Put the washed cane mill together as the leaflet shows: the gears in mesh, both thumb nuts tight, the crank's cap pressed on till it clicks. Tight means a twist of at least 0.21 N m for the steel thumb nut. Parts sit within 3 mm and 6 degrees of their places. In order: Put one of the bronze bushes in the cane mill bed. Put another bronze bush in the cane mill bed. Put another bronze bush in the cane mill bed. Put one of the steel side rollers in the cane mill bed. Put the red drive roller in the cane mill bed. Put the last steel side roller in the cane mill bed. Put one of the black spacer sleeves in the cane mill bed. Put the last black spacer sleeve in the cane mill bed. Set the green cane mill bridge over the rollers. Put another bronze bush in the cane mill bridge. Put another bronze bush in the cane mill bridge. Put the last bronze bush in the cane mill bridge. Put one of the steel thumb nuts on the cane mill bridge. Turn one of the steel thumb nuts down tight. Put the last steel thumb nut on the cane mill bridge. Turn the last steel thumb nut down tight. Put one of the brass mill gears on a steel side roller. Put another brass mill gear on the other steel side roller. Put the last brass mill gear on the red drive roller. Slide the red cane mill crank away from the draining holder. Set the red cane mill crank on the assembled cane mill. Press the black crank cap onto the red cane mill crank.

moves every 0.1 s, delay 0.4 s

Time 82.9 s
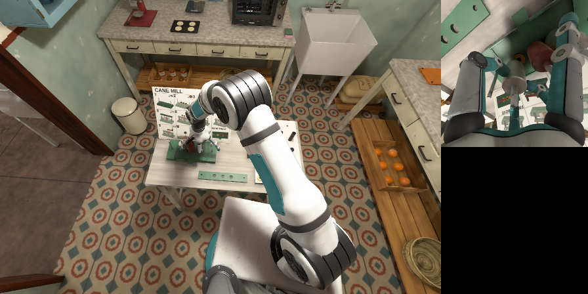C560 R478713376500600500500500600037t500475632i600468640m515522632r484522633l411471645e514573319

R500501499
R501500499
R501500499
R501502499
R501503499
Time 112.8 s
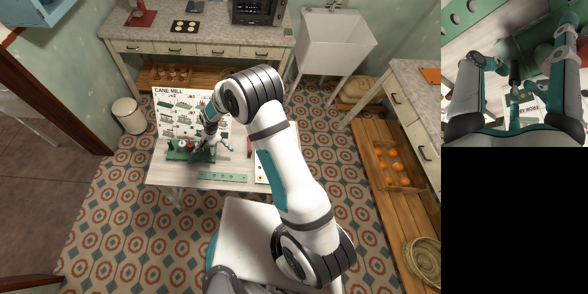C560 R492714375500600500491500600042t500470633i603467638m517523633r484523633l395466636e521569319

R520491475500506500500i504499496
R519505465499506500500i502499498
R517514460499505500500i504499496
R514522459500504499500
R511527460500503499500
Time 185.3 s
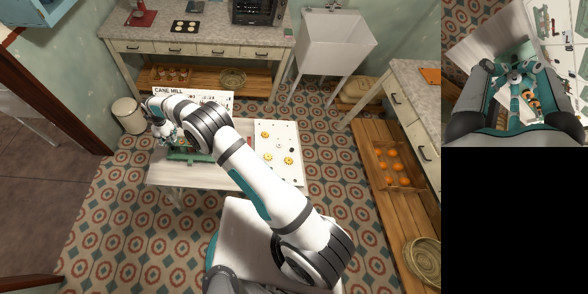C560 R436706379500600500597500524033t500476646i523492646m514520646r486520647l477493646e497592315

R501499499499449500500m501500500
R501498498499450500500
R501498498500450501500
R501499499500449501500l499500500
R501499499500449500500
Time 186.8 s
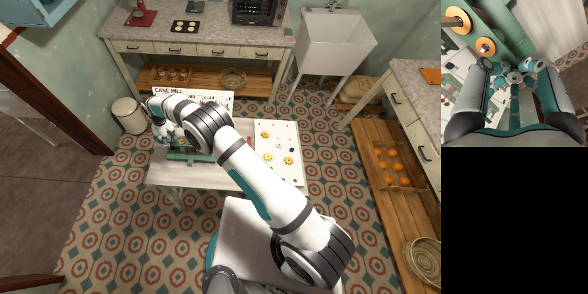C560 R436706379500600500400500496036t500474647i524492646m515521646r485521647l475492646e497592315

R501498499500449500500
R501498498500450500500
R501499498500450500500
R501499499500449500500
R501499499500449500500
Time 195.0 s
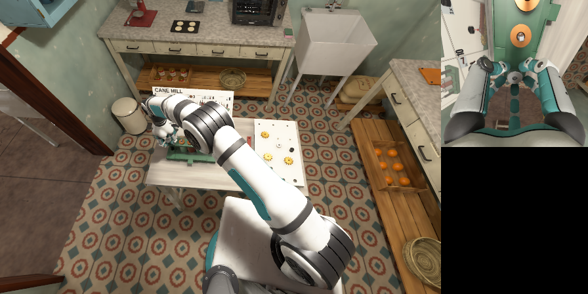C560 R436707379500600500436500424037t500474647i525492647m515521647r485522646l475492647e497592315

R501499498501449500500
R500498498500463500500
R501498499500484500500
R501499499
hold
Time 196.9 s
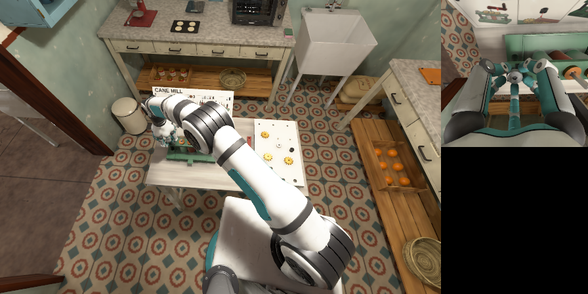C560 R436706379500600500549500413029t500479647i521493647m513518647r487519646l479493647e497592315

R501499498500520500500t500512495i488504493m491488493r507491494l512504493
R501499498500532500500t500514493i484506491m489486491r509488492l515505491
R501498498500543500500l515504492
R501498498500549500500
R501498498500551500500i486505492l515503492
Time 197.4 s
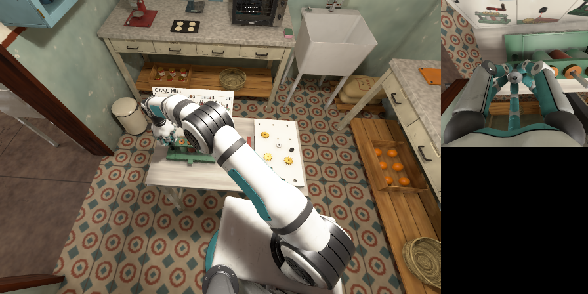C560 R436706379500600500541500409026t500480647i520493647m513517647r488517646l481494647e497592315

R501498498500551500500
R501498498500551500500
R500498498500551500500
R500498498500551500500
R500498498501551500500
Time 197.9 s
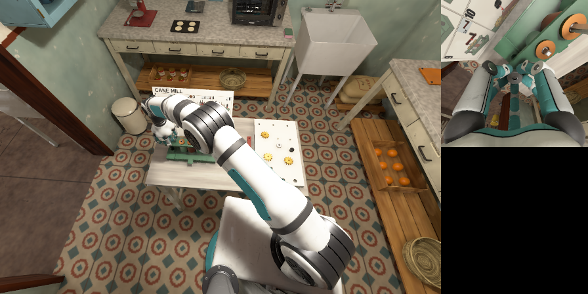C560 R436707379500600500449500414025t500481647i519493646m513516647r488517646l481495646e497592315

R500498498501550500500
R500498498500550501500
R500498498500551501500
R500498499500551500500i486506492m489488492l515502492
R500498499500551500500
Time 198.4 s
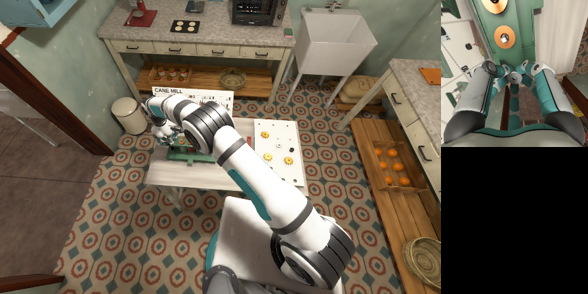C560 R436707379501600500401501485025t500481647i519493646m513516646r488517646l481494646e497592315

R500498499500551500500
R500498499500550500500
R500498499501550500500
R500498499501551501500
R500498499501551501500
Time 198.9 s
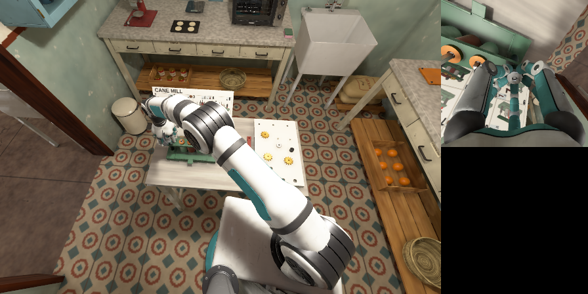C560 R436707379501600500440501580025t500481647i519494646m512517646r487516646l481494646e497592315

R501498499500551500500
R501498499500550500500
R501498499500550500500
R501498499500551500500
R501498499501551500500
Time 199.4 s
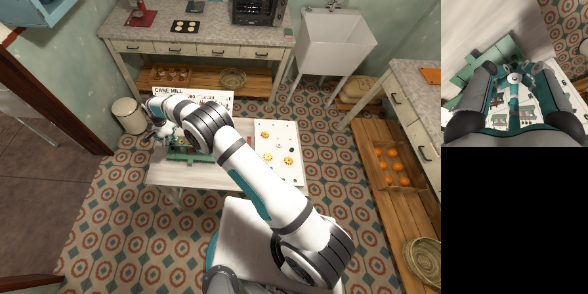C560 R436707379500600500533500595025t500481647i519494646m512517647r487516646l481494646e497592315

R501498499501551500500
R501498499500551500500
R501498499500551500500i486504492m491487492r510489492l515503492
R501498498501551500500
R501498498501546500500
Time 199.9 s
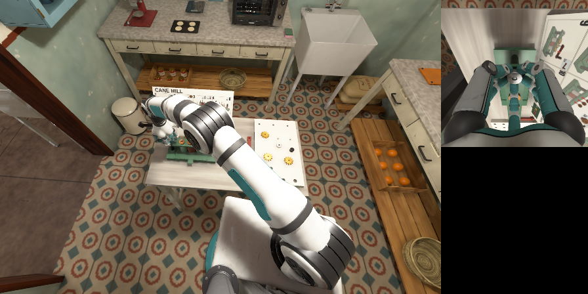C560 R436707379500600500594500535025t500481647i519494646m512517647r487516646l481494646e497592315

R501498498500527500500
R501498498500509500500
hold
hold
R501498498500499500500t500509496i490503495m493491495r506492495l511502495
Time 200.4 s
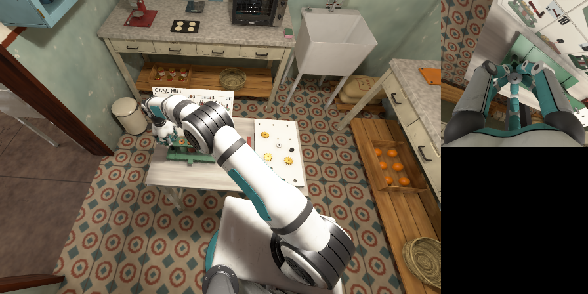C560 R436707379500600500585500447025t500481647i519494646m513517647r488517646l481494646e497592315

R501498498500496500500t500503499i497501499m498497499r502498499l503501499
R501498499500487500500t500499500i501500500m500501500r500501500l499500500
R501499499500476500500r500501500
R502499499500463500500t500499499m501500499l499500499
R502499499500453500500i500499499m501500499r500501499
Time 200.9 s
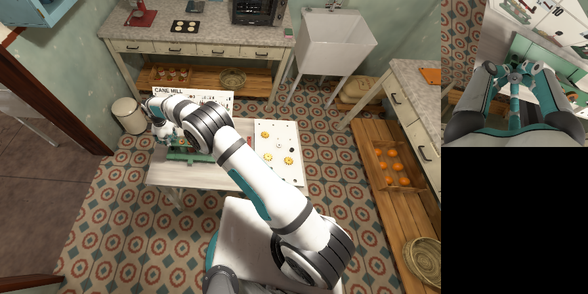C560 R436707379500600500585500448026t500480647i520494647m513517647r488517646l481494646e497592315

R501499499500450500500t500497500i503498500m502502500r498503500l497499500
R501499498500449500500t500494500i505498500m503503500r497504500l495499500
R501498498500449500500i504499500m502503500
R501498499500449500500t500498499m501501500l498499500
R501499499500449500500r500500501
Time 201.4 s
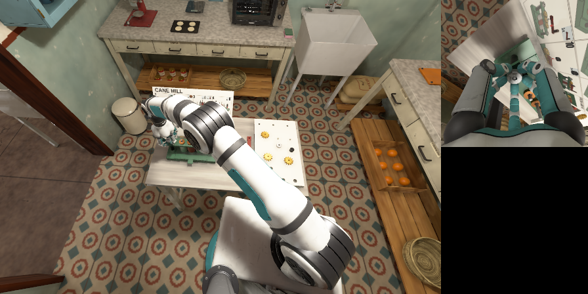C560 R436707379500600500598500518030t500478647i521493646m514519646r486519646l479493646e497592315

R501499499499450500500t500501500
R501498498499450500500r501499500
R501498498500449500500
R501499499500449500500
R501499499500449500500
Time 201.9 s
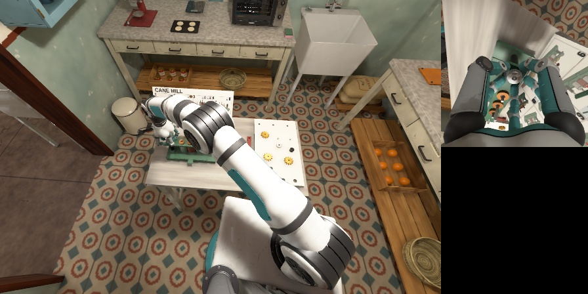C560 R436707379500600500540500592037t500474646i525492646m516521647r484522647l475492646e497592315

R501499499500449500500
R501498499500449500500
R501498498500450500500
R501499498500450500500
R501499499500449500500
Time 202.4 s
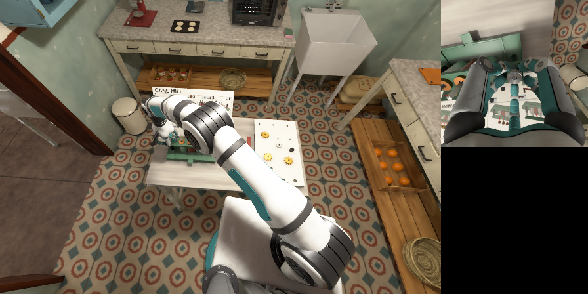C560 R436707379500600500437500578036t500474647i525492646m516521647r485521646l475492646e497592315

R501499499500449500500
R501498499500449500500
R501498498500449500500
R500498498500449500500
R500499498500449500500
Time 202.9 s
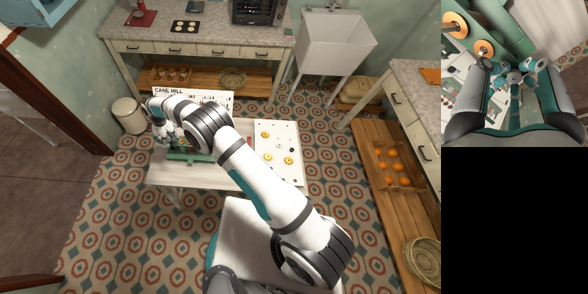C560 R436707379500600500400500502036t500474647i525492646m516521647r485521646l475492646e497592315

R501499499500450500500
R501499499500450500500
R501499499500449500500
R501499498500449500500
R501498498500449500500
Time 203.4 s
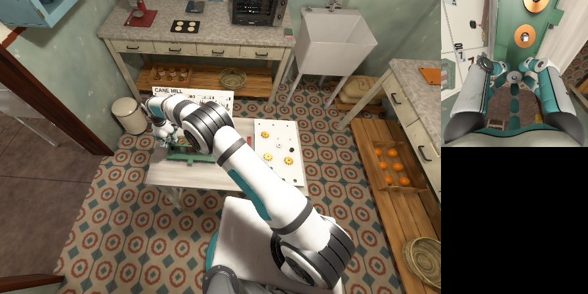C560 R436707379500600500443500418036t500474647i525492646m516521647r485521646l475492646e497592315

R501498499500450501500
R501499499500464501500
R501499499500484500500
hold
hold
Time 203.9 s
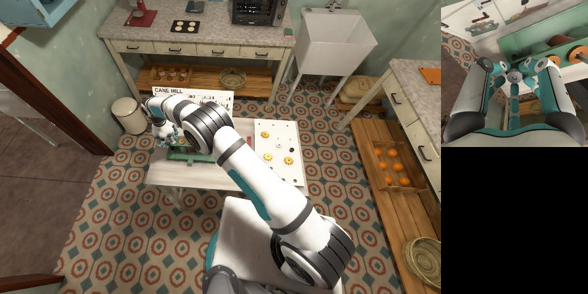C560 R436707379500600500537500407036t500474647i525492646m516521647r485521646l475492646e497592315

Rt500501500m499500500l499500500
Rt500504500i497501500m497497500r502497500l503501500
Rt500505500i496501500m497496500r503496500l504502500
Rt500505500i496501500m497496500
Rt500505500i496501500m497496500r503496500l504502500
Rt500501500i496501500m499500500r503496500l504501500
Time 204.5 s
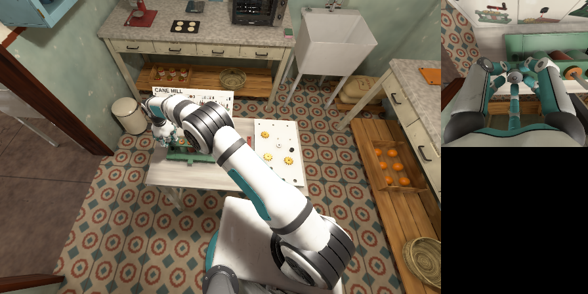C560 R436707379500600500549500413035t500475647i525492646m515520647r485521647l475492646e497592315

Ri495502500m500500499r500499500l504501500
R501499498500507500500t500503498i498501499m498497498r501498498l501500499
R501499498500519500500t500508497i493502496m494491496r505493496l506502497
R501499499500533500500t500511495i488504493m491487493r508488493l512504493
R501499499500544500500t500513494i485506492m489486492r510486492l515504492
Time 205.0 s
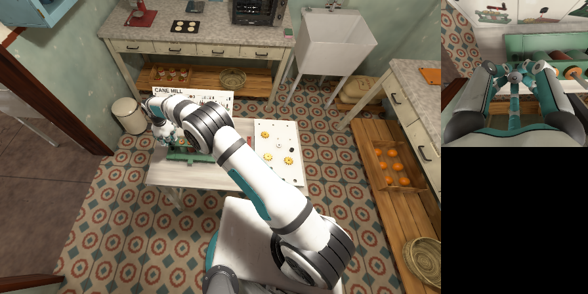C560 R436707379500600500548500412028t500479647i521493648m513518647r488517647l480494647e497592315

R501498498501549500500i486506492
R501498498501550500500m490487492r509487492
R501498498500550500500
R501498498500551500500
R501498498500551500500
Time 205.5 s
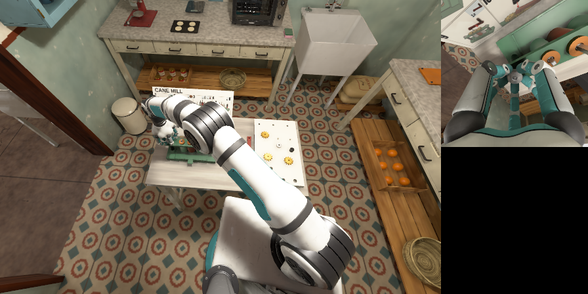C560 R436707379500600500485500401024t500480647i519493646m512516647r489516647l481494646e497592315

R501498498500551500500
R501498498500551500500
R501498498500550500500
R501498498500550500500
R501498498500551500500i487507492m491487492r508487492
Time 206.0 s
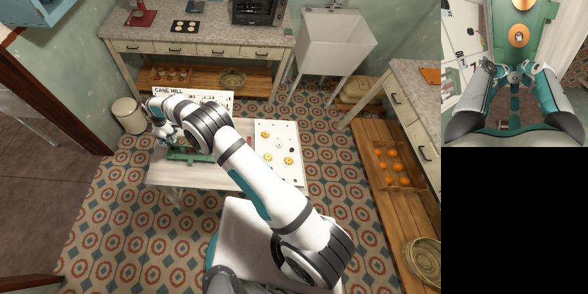C560 R436707379500600500410500457024t500480647i519493646m512516647r489516647l481494646e497592315

R501498498500551500500
R500498498501551500500
R500498498501551500500
R500498498500550500500
R500498499500550501500
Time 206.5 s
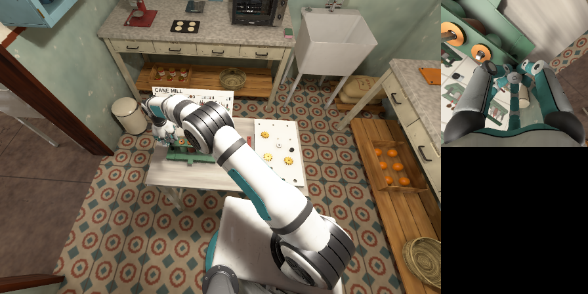C560 R436707379500600500414500551024t500480647i519493646m512517647r488516647l481494646e497592315

R500498499500551501500
R500498499500551500500
R500498499500551500500
R500498499500551500500
R501498499501550500500
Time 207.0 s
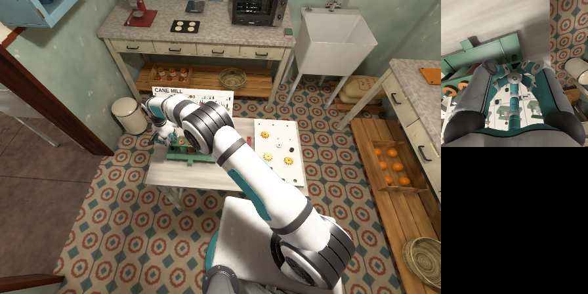C560 R436707379500600500504500600024t500480647i519493646m511517647r488516647l481494646e497592315

R501498499501550500500
R501498499500551501500
R501498499500549501500
R501498499500543500500
R500498499500539500500i487508492m491487492r507485491l515502492
